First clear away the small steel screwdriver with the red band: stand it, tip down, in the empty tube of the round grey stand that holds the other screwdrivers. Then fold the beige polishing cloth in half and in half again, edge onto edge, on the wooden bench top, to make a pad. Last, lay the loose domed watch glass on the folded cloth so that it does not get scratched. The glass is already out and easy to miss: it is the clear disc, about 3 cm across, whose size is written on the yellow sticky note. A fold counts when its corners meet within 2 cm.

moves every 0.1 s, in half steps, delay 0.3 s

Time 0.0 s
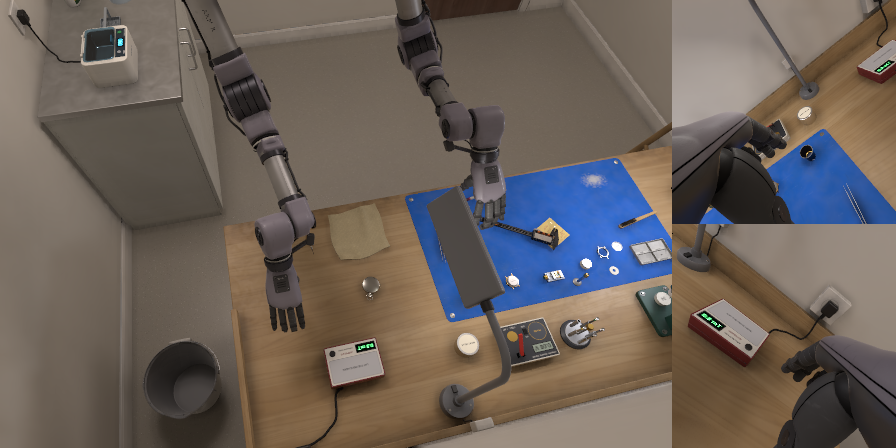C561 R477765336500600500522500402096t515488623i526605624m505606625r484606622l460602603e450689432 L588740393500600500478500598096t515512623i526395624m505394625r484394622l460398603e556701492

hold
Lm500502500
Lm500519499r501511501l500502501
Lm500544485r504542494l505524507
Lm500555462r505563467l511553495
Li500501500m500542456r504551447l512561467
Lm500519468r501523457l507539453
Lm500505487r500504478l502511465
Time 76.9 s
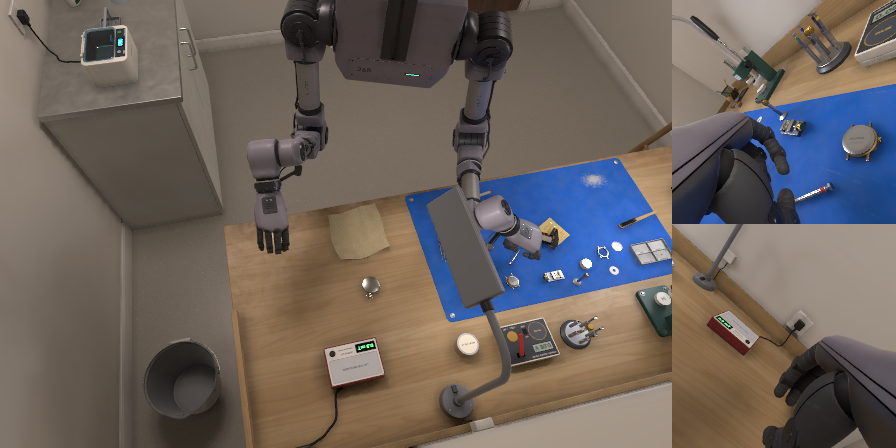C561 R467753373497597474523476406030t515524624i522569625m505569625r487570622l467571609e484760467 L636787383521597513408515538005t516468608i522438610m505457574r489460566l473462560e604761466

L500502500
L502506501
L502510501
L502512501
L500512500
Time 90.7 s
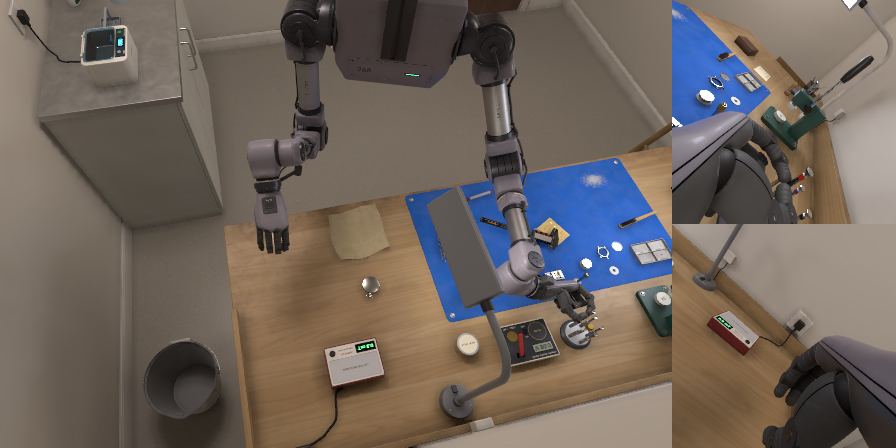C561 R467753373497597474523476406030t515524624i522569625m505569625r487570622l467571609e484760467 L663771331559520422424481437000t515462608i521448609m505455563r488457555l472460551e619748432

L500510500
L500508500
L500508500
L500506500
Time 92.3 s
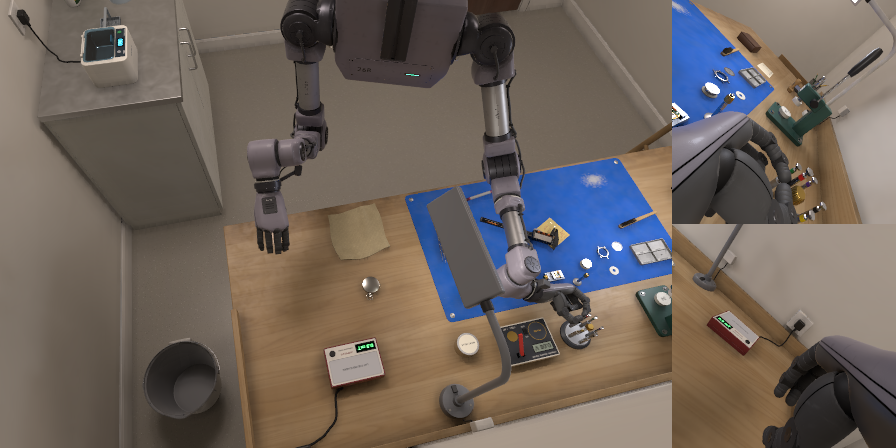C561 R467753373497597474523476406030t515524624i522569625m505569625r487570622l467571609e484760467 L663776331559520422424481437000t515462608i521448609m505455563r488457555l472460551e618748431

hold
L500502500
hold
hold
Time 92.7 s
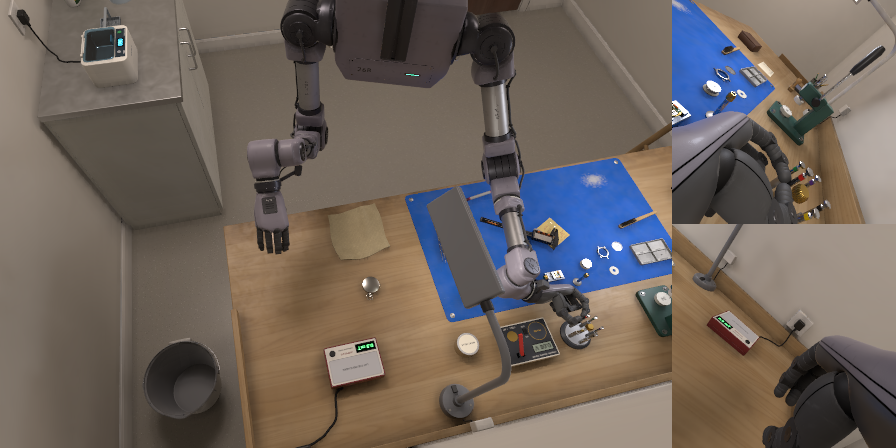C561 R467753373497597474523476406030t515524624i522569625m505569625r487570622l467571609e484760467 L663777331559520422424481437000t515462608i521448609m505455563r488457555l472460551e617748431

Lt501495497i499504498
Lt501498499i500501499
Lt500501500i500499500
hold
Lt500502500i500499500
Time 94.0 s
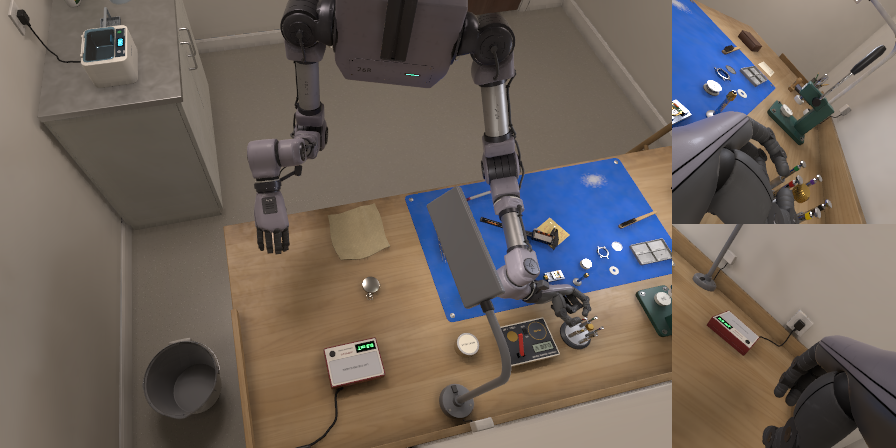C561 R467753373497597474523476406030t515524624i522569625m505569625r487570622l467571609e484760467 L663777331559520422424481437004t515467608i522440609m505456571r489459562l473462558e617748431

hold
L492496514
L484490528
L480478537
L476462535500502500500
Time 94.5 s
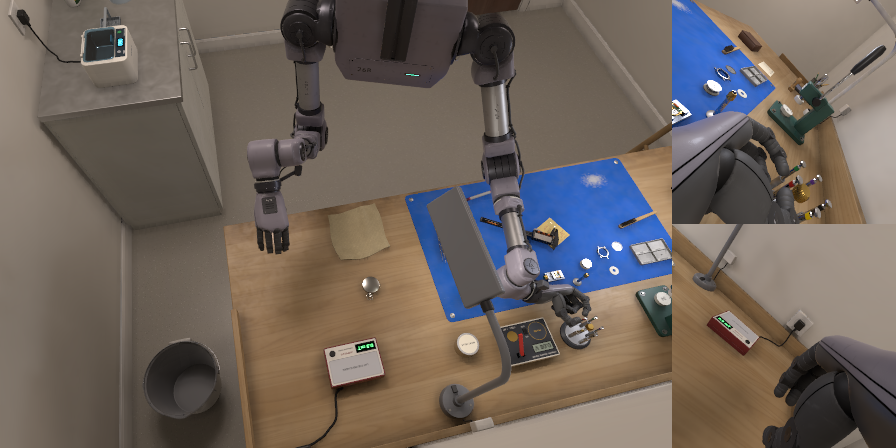C561 R467753373497597474523476406030t515524624i522569625m505569625r487570622l467571609e484760467 L663777331559520422424481437003t515467608i522440609m505456574r489460566l473462559e617748431

L470442529492506498500
L462428520486512497500
L462420495483524486500
L469420469482536474500
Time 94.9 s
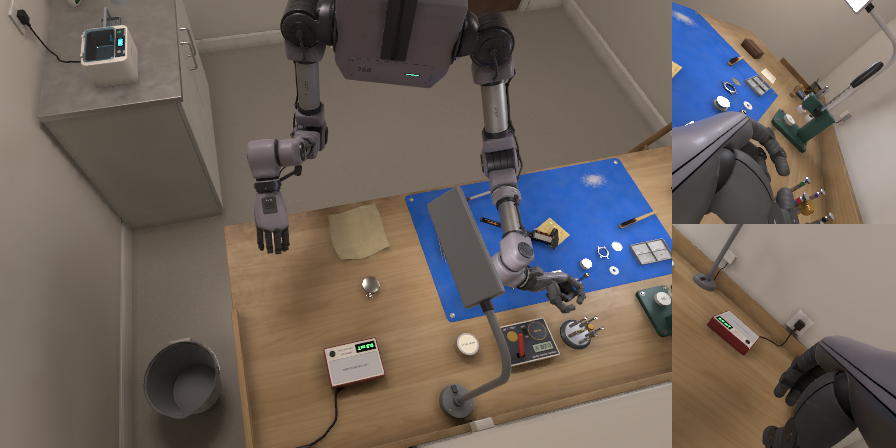C561 R467753373497597474523476406030t515524624i522569625m505569625r487570622l467571609e484760467 L658771338558520421424481438003t515467608i522440609m505456574r489460566l473462559e619751438

L473430462487542465500
L474448472495540460500
L476464482501540457500
L478476486504540456500
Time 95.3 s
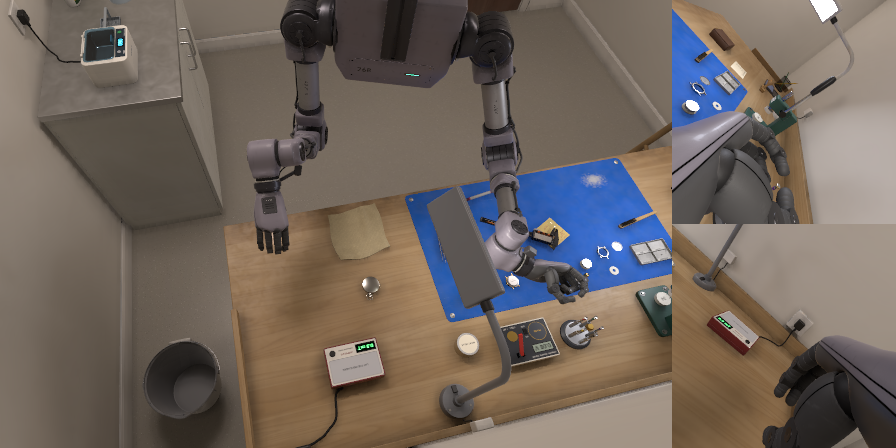C561 R467753373497597474523476406030t515524624i522569625m505569625r487570622l467571609e484760467 L650754335543504410411485457003t515467608i522440609m505456574r489460566l473462559e621753446

L481488489506538456500
L482494492509536455500
L481496494512534454500
L482496492514534455500
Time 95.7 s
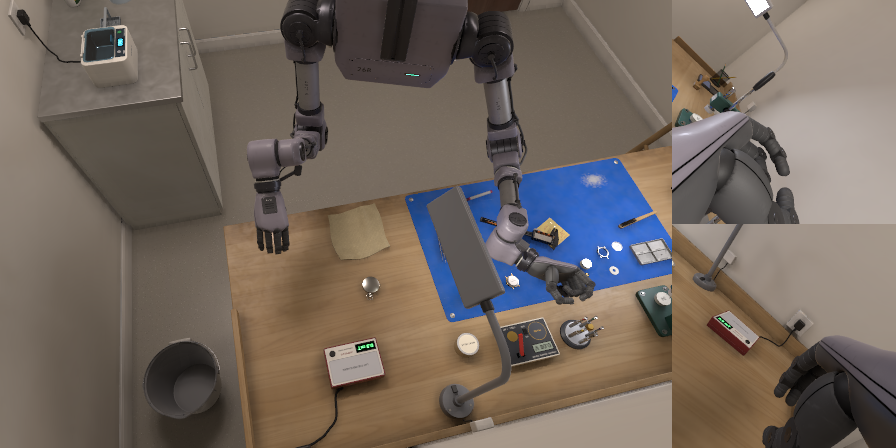C561 R467753373497597474523476406030t515524624i522569625m505569625r487570622l467571609e484760467 L644747331516497401402514484003t515467608i522440609m505456574r489460566l473462559e626753453

L480496491513534457500
L478498490511534456500
L478500490512532454500
L479500488514532455500
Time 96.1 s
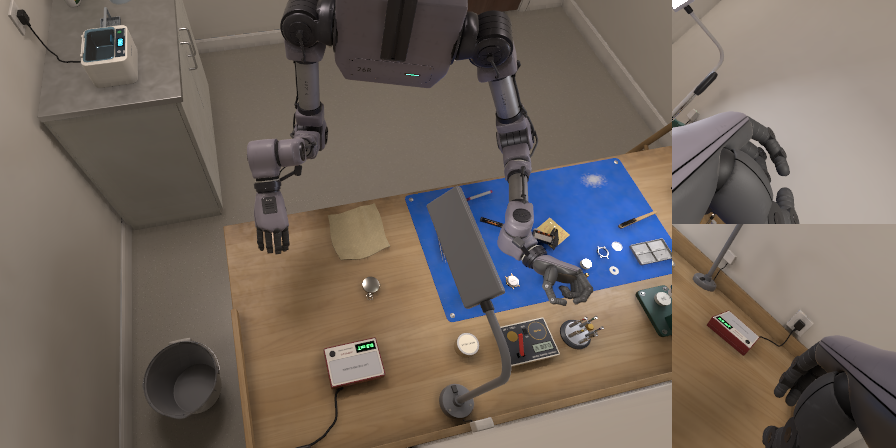C561 R467753373497597474523476406030t515524624i522569625m505569625r487570622l467571609e484760467 L639746329490505401412546511003t515467608i522440609m505456574r489460566l473462559e634750459

L480500487514532455500
L481502485514532455500
L479508484515534456500
L477512483518534460500
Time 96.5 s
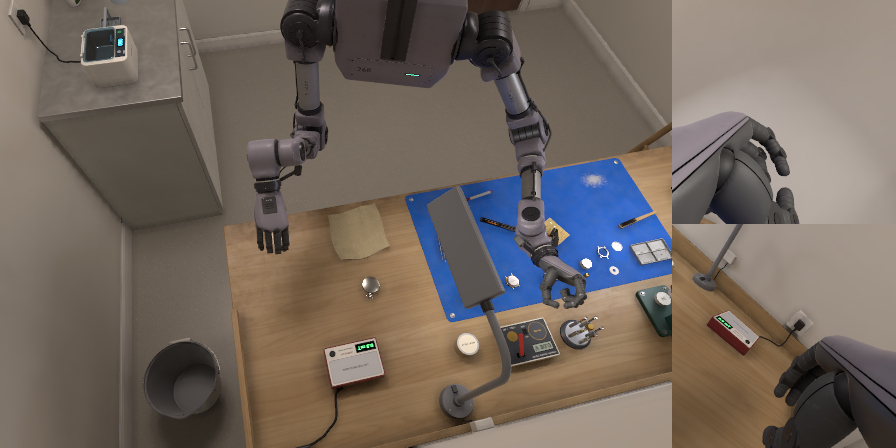C561 R467753373497597474523476406030t515524624i522569625m505569625r487570622l467571609e484760467 L633746327472520406436569534003t515467608i522440609m505456574r489460566l473462559e642745460

L472518484521538466500
L468522484525540471500
L468524487523538467500
L469524490520536461500
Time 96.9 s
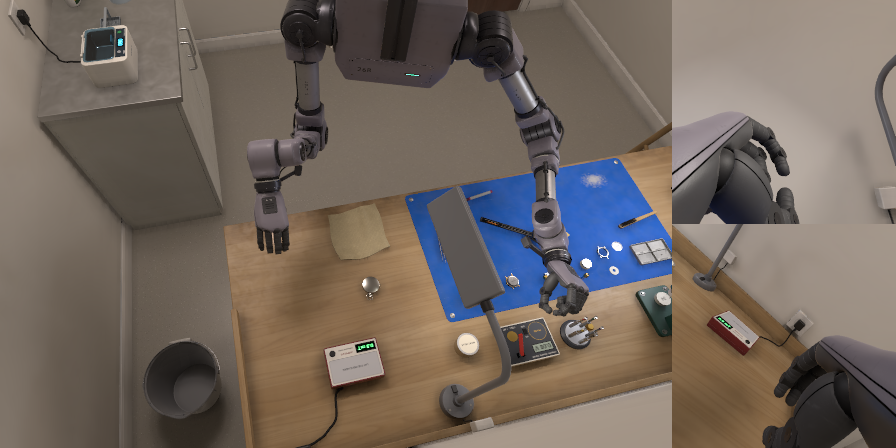C561 R467753373497597474523476406030t515524624i522569625m505569625r487570622l467571609e484760467 L628750324459542419471578555003t515467608i522440609m505456574r489460566l473462559e648740457

L470522492514532458500
L468522491513532457500
L465520492512532454500
L464516491513532457500
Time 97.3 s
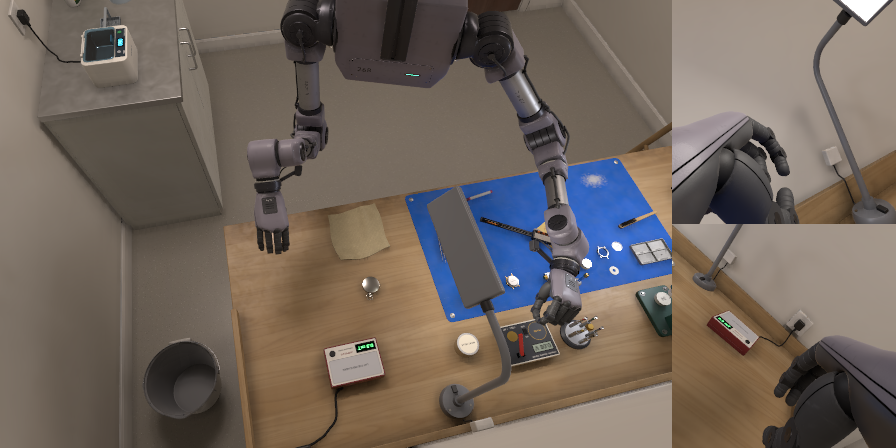C561 R467753373497597474523476406030t515524624i522569625m505569625r487570622l467571609e484760467 L621756322454565439508571570003t515467608i522440609m505456574r489460566l473462559e648738450

L463516493514532458500
L464514491517534457500
L467516493521534459500
L469518494526532462500
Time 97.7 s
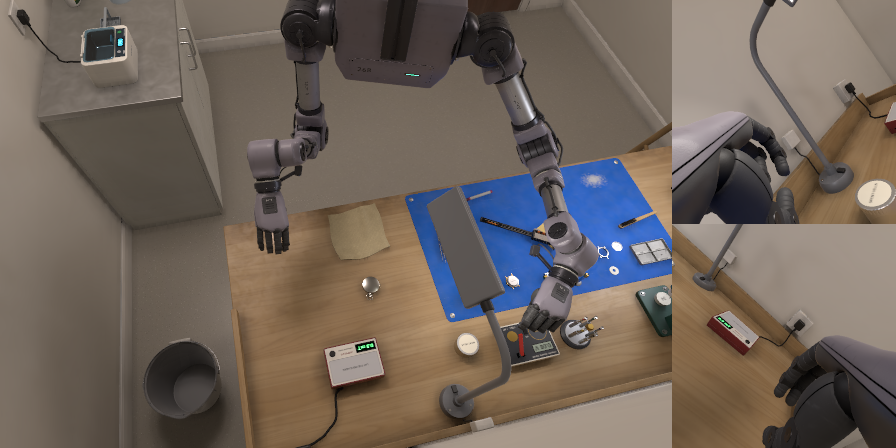C561 R467753373497597474523476406030t515524624i522569625m505569625r487570622l467571609e484760467 L614761321466583456546556569003t515467608i522440609m505456574r489460566l473462559e642740440

L469518499530530466500
L471514502529526473500
L476510507526522478500
L479506509523518483500
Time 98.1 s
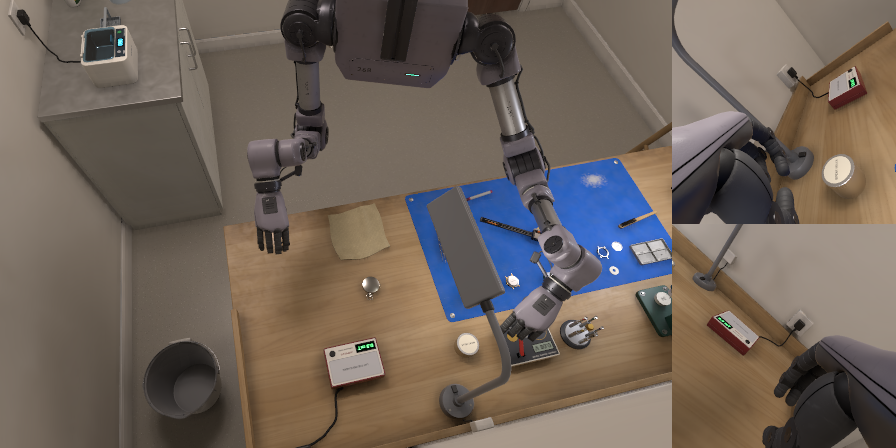C561 R467753373497597474523476406030t515524624i522569625m505569625r487570622l467571609e484760467 L608765321484596476575528560003t515467608i522440609m505456574r489460566l473462559e629740426

L483502506517514489500
L487498507513510493500
L494498503506506497500
hold
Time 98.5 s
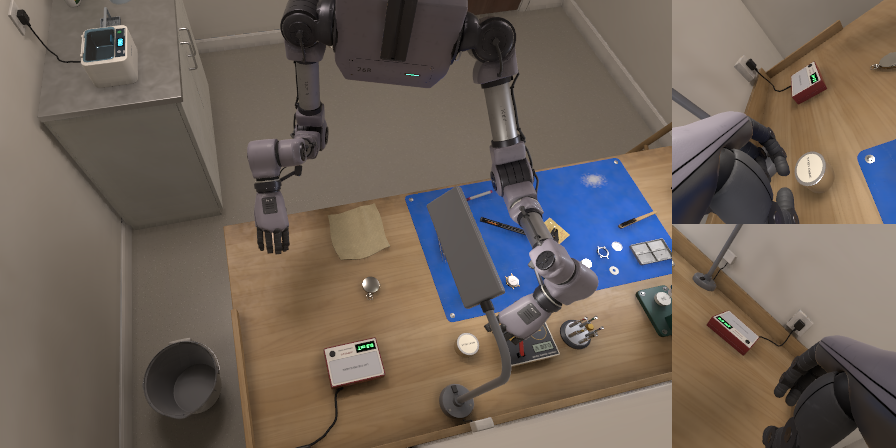C561 R467753373497597474523476406030t515524624i522569625m505569625r487570622l467571609e484760467 L603767323496600495586506551003t515467608i522440609m505456574r489460566l473462559e617736414

hold
L500500500
B493502506
B482506517
B468511530
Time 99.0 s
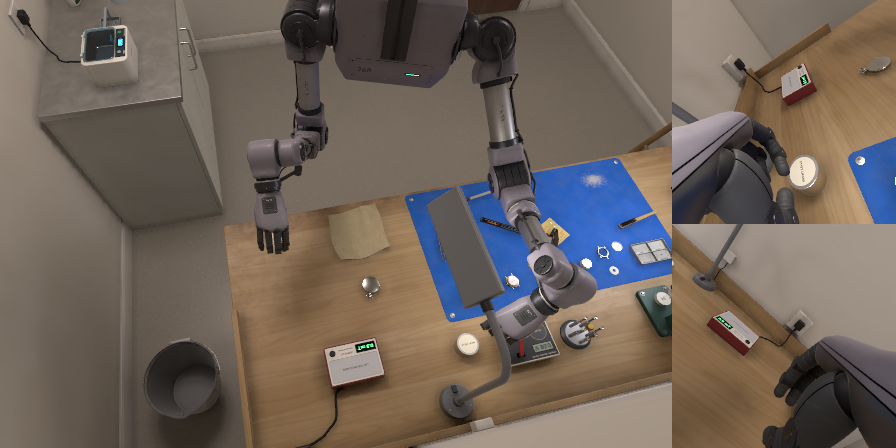C561 R467753373497597474523476406030t515524624i522569625m505569625r487570622l467571609e484760467 L602767324498600500588502548003t515467608i522440609m505456574r489460566l473462559e614735410

B457514540
B448516547
B443517552
B441518555
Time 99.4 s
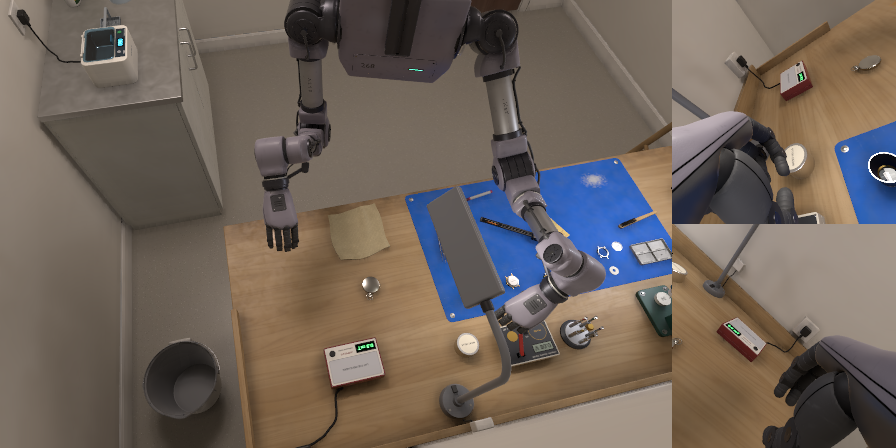C561 R475752376498597474527476407030t515524624i522569625m505569625r487570622l467571609e488760471 L612767333498600499586502552003t515467608i522440609m505456574r489460566l473462559e621735421

B442518554
B444517552
L499502502501500498500 B451515545
L497500498 B462512536
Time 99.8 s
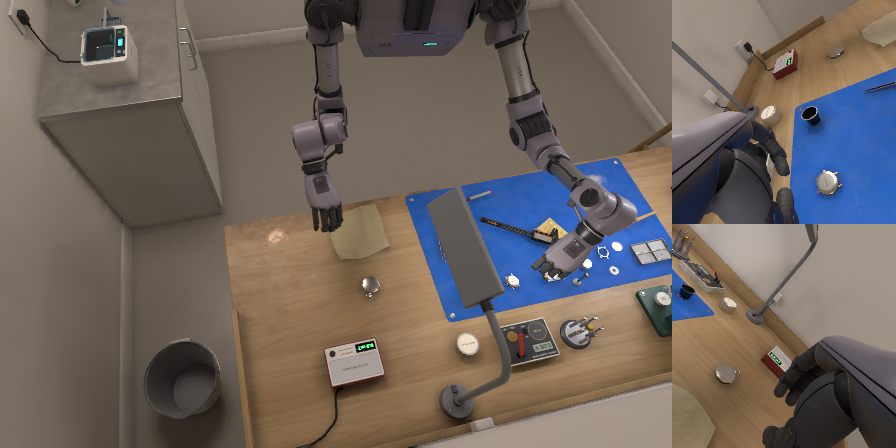C561 R502753391502597475541476412030t515524624i522569625m505569625r487570622l467571609e500760486 L644767369498600499577502564003t515467608i522440609m505456574r489460566l473462559e639735457

B474508524
B488504512
hold
hold
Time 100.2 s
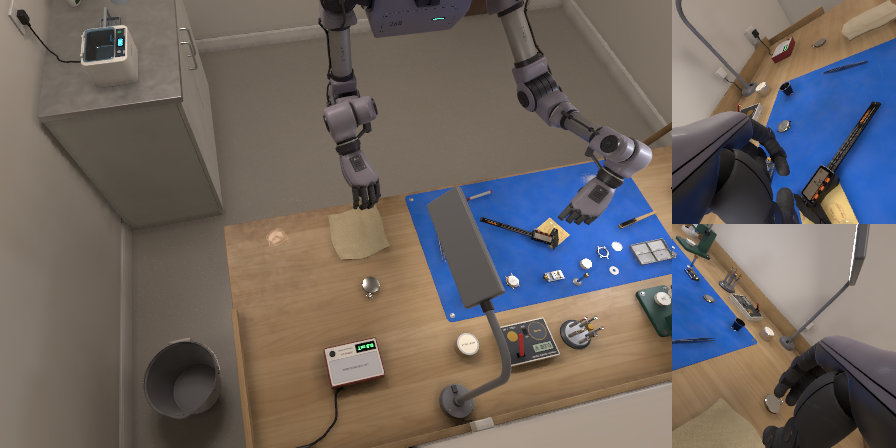C561 R524753408505597475552476418030t515524624i522569625m505569625r487570622l467571609e510760502 L668767406499600499567502574003t515467608i522440609m505456574r489460566l473462559e651735491

hold
hold
hold
hold
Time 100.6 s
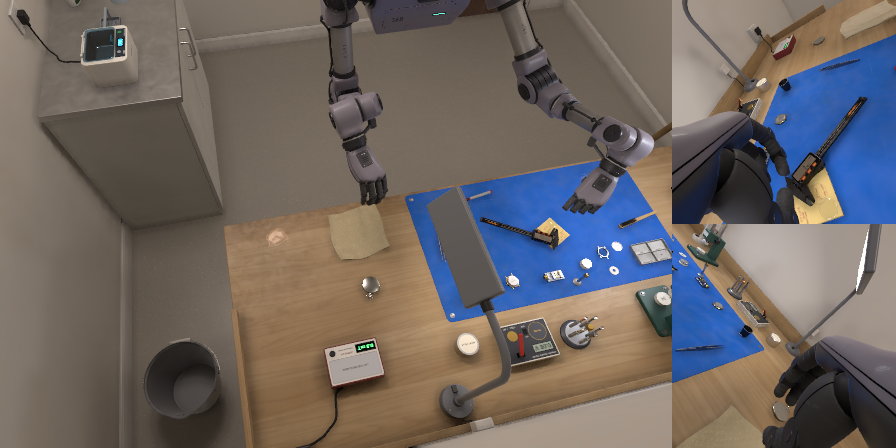C561 R527752410506597475554476419030t515524624i522569625m505569625r487570622l467571609e511760504 L671767410499600499566502575003t515467608i522440609m505456574r489460566l473462559e652735496

R500508488503504499500
R498518478505510498500
R496530466508514498500
R495538459510518499500
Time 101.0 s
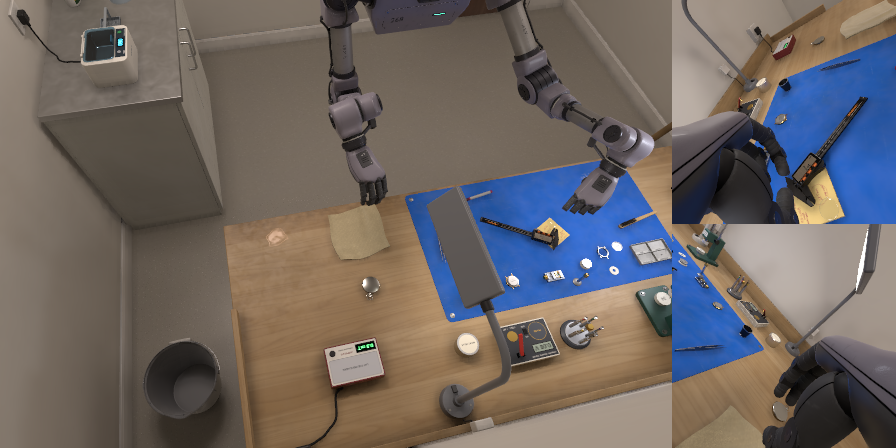C561 R527753410506597475554476419030t515524624i522569625m505569625r487570622l467571609e510760504 L671767410499600499566502575003t515467608i522440609m505456574r489460566l473462559e652735496

R495552451512520500500
R496564450516522500500
R495572451517520503500
R494568458516518504500
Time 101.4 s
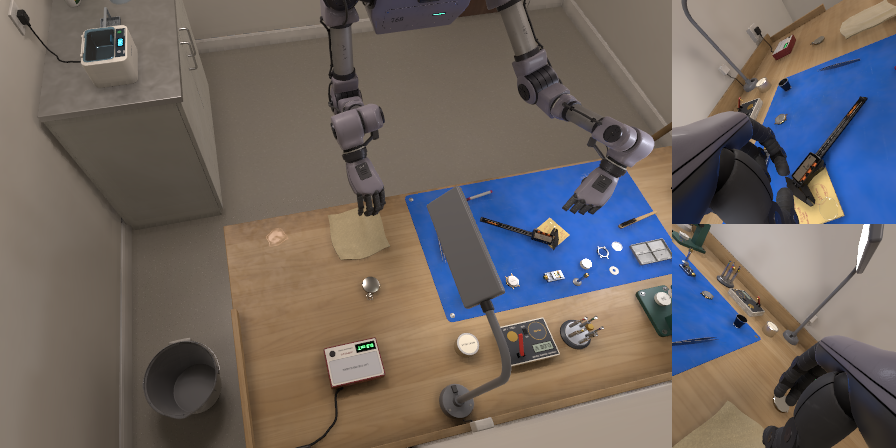C561 R526759403505598480546480413030t515524624i522569625m505569625r487570622l467571609e511759500 L671767411499600499566501575003t515467608i522440609m505456574r489460566l473462559e652735496

R495562468514516503500
R496550475511512504500
R496540482510508503500
R498528487506506501500
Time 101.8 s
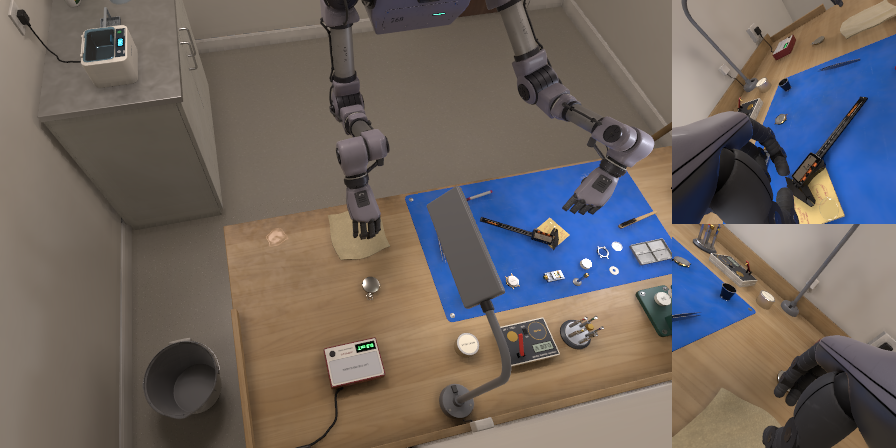C561 R525773394502600492533492406030t515524624i522569625m505569625r487570622l467571609e512758494 L671767411499600499566501575003t515467608i522440609m505456574r489460566l473462559e652735496

R499516493
R501504498
hold
hold
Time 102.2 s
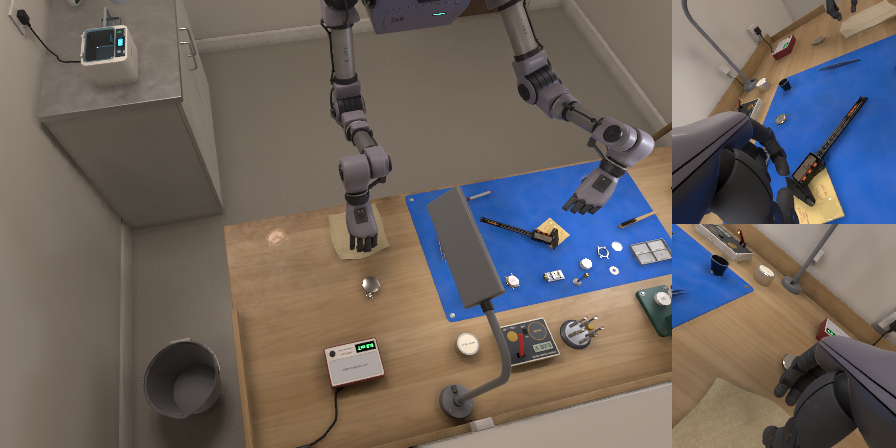C561 R524782390500600500526500403030t515524624i522569625m505569625r487570622l467571609e512756490 L671767411499600499566502575003t515467608i522440609m505456574r489460566l473462559e652735496

R500500500
R501504498
R503508495500502500500
R502508492
R502508492500502500500
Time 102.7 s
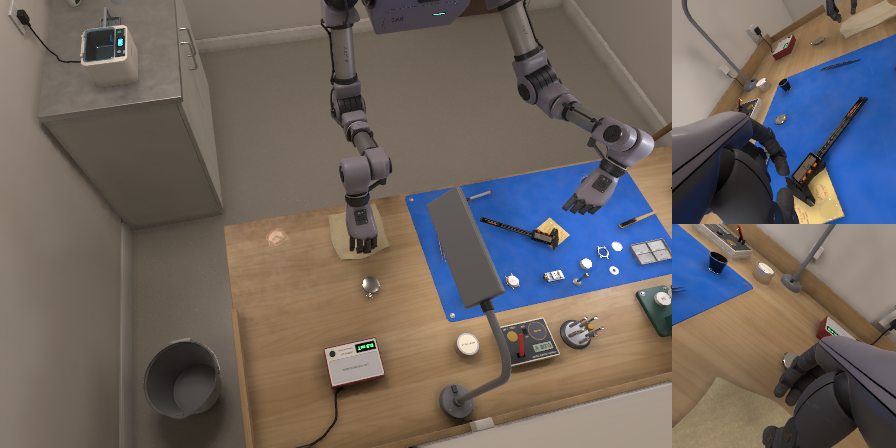C561 R524782390500600500526500403030t515524624i522569625m505569625r487570622l467571609e512756490 L671767411499600499566502575003t515467608i522440609m505456574r489460566l473462559e652735496

R502508492500502500500
R502508492500504500500
R502510492
R503510495
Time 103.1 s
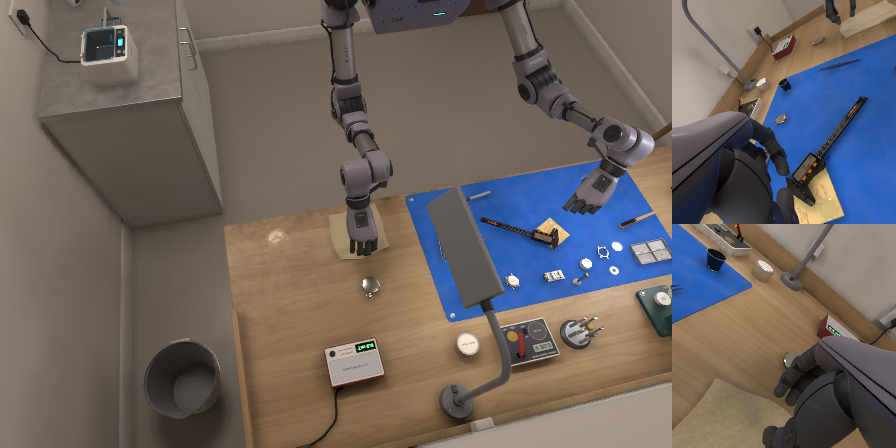C561 R525784388500600500525500403030t515524624i522569625m505569625r487570622l467571609e513756489 L671767411499600499566502575003t515467608i522440609m505456574r489460566l473462559e652735496

R503510495499502502500
R502510497
R501510498
R500512500
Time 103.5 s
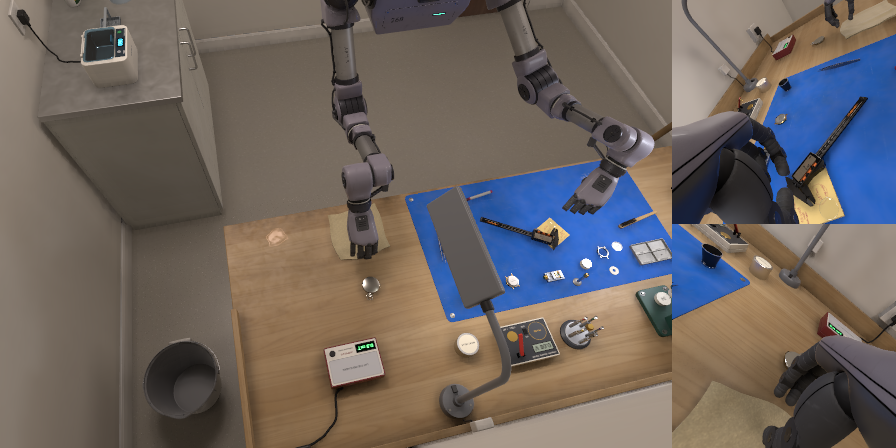C561 R525786387500600500523500403030t515524624i522569625m505569625r487570622l467571609e513756488 L671767411499600499566502575003t515467608i522440609m505456574r489460566l473462559e652735496

R499512502
R500510500
R500508500
R500506500
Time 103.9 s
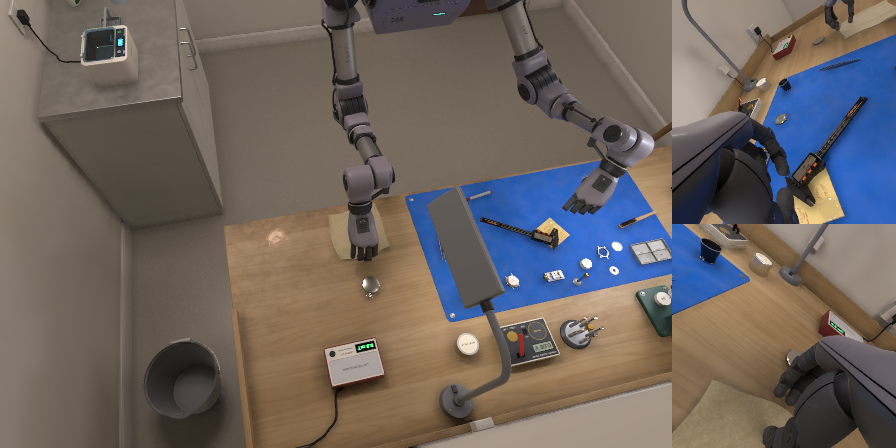C561 R525788386499600500522500402030t515524624i522569625m505569625r487570622l467571609e514756488 L671767411499600499566502575003t515467608i522440609m505456574r489460566l473462559e652735496

R500508500
R500508500
R500506500
R500506500
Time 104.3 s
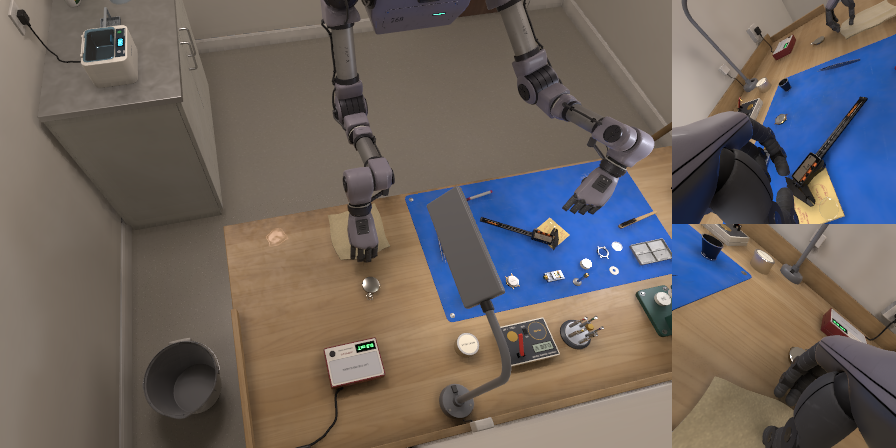C561 R525790386499600500522500402030t515524624i522569625m505569625r487570622l467571609e514756489 L671767411499600499566502575003t515467608i522440609m505456574r489460566l473462559e652735496

R500508500
R500508500
R500500500
Rm500501500
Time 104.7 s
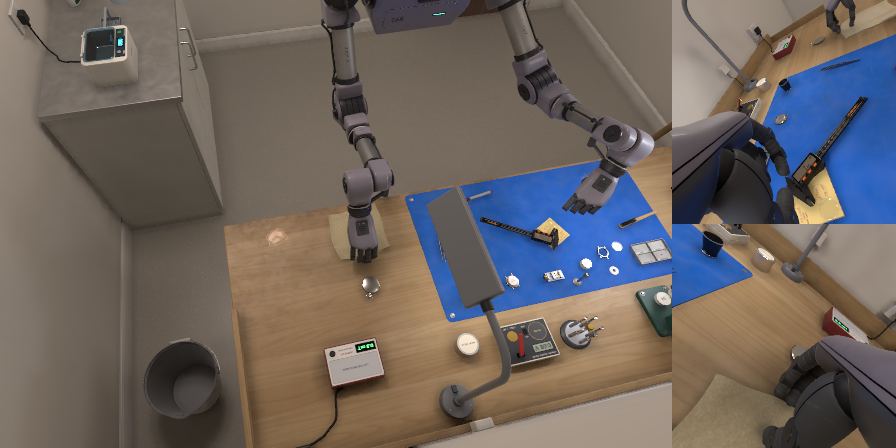C561 R525791386500600500522500402030t515524624i522569625m505569625r487570622l467571609e514756489 L671767411499600499566502575003t515467608i522440609m505456574r489460566l473462559e652735496

hold
Rt499501500
hold
hold
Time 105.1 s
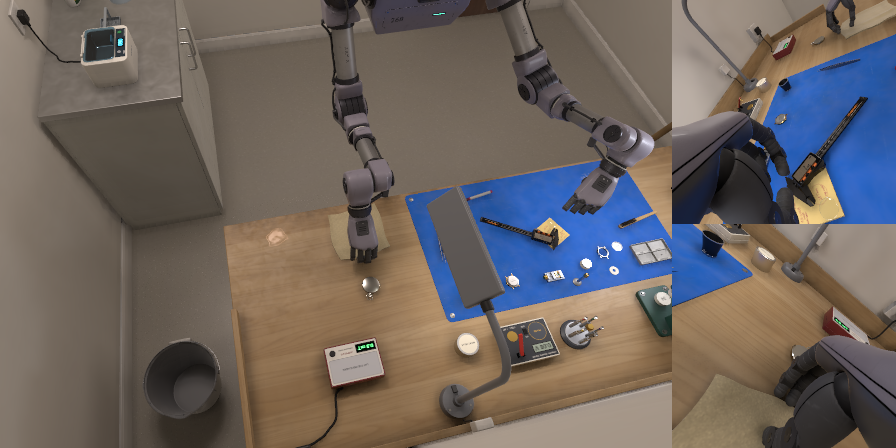C561 R526792386499600500522500402030t515524624i522569625m505569625r487570622l467571609e514756489 L671767411499600499566502575003t515467608i522440609m505456574r489460566l473462559e652735496

Rt500501500r500499500
R498502499t500504500i500496500m500497500r500496500l501496500
R498504499t500505500i500495500m500496500r500495500l501495500
Rt500505500i500495500m500496500r500495500l501495500
R499506502t500505500i500495500m500496500r500495500l501495500
Rt500505500i500495500m500496501r500495500l501495500
Rt500506500i500495500m500496501r500495500l501495500
Rt500506500i499495500m500495500r500495500l501495500
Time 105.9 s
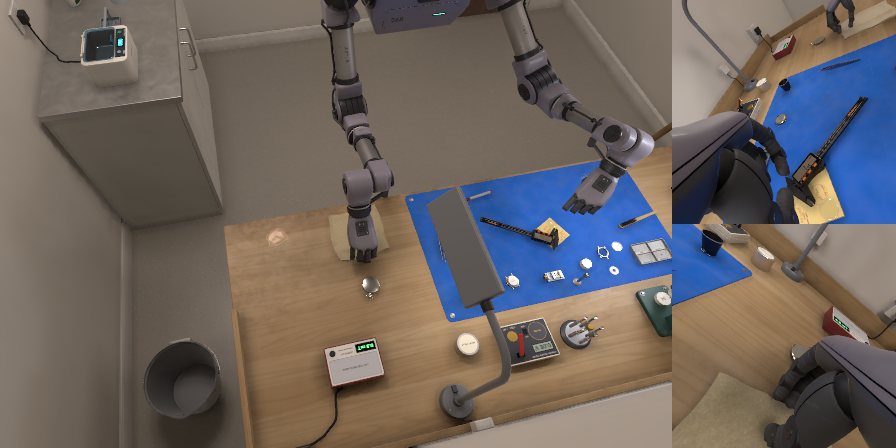C561 R525792386499600500522500402023t515527625i522565625m505566625r488565622l468566609e514756489 L671767411499600499566502575003t515467608i522440609m505456574r489460566l473462559e652735496

R502508501t500507500i499494500m500494500r500495500l501495500
Rt501507500i499494500m500494500r500494500l501495500
R501506503t501503499i499494500m500495500r501494500l501495500
Ri499494500m500494500r501494500l501495500
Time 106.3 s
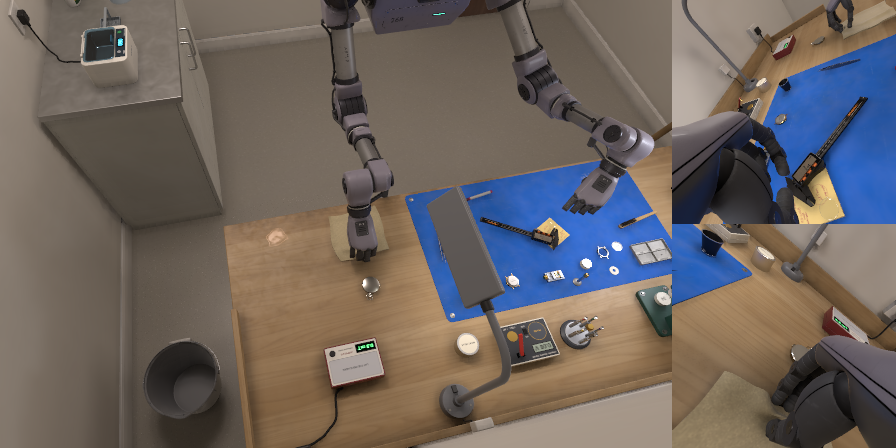C561 R525792386499600500522500402014t514531625i522559626m505561626r488559622l469560609e513756489 L671767410499600499566502575003t515467608i522440609m505456574r489460566l473462559e652735496

Ri499493499m500494500r501494500l501495500
Rm500495500r500495500l501494500
Rt501502500i500497499
R501508503t501512497i500494498m500498498
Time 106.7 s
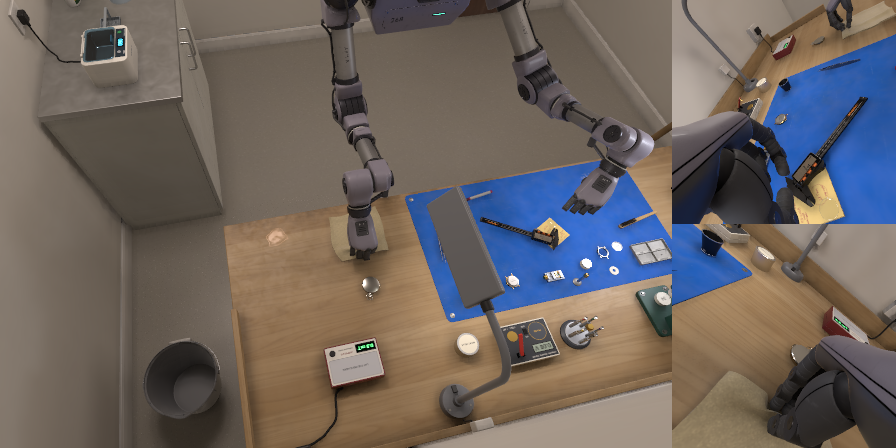C561 R525792386499600500522500402004t514534625i521553626m505554626r489552622l471554609e514756489 L671767410499600499566502575003t515467608i522440609m505456574r489460566l473462559e652735496

Rt502520494i499490496m500496497
Rt503526491i499487495m500494497
hold
hold
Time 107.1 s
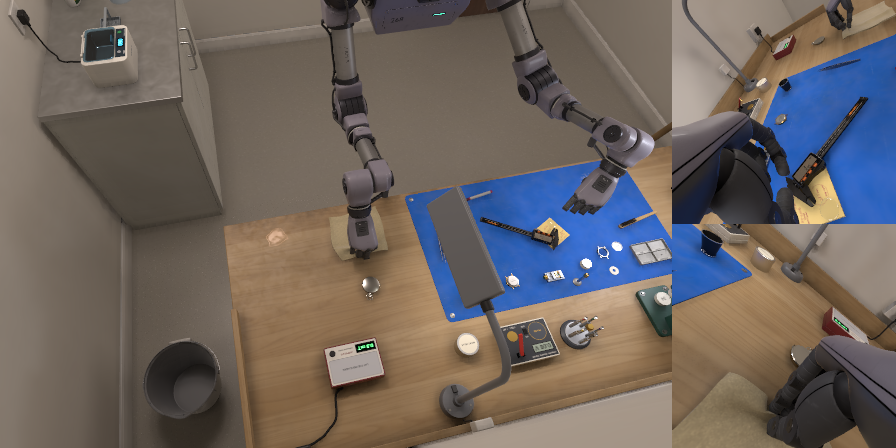C561 R525792386499600499522499402002t514533625i521550625m505550626r489547622l472548610e514756489 L671767410499600499566502575003t515467608i522440609m505456574r489460566l473462559e652735496

Ri499486494
Rm500493497
Rt503525491
hold
R498504503501500498500
R500498504
R500490504498500499500
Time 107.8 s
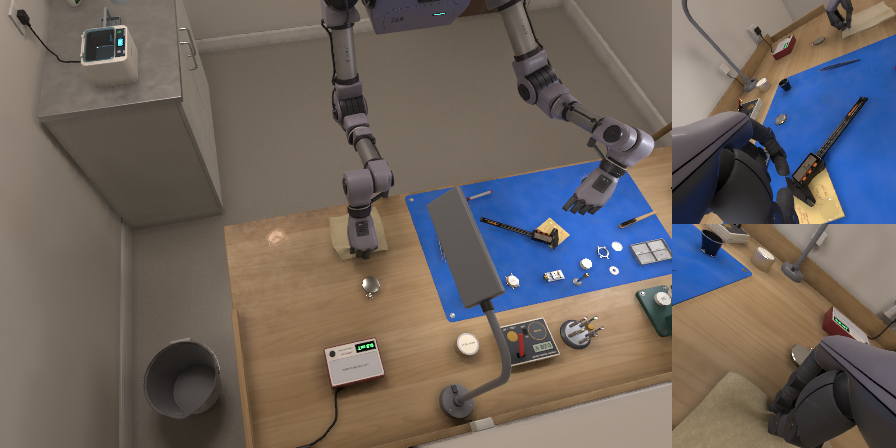C561 R525792386499600499522500402000t514535625i521549625m505550625r489547622l472548609e514756489 L671767410499600499566502575003t515467608i522440609m505456574r489460566l473462559e652735496

R499482506i499486494
R497478505497500498500
R497476505497500498500
R499480506497500498500
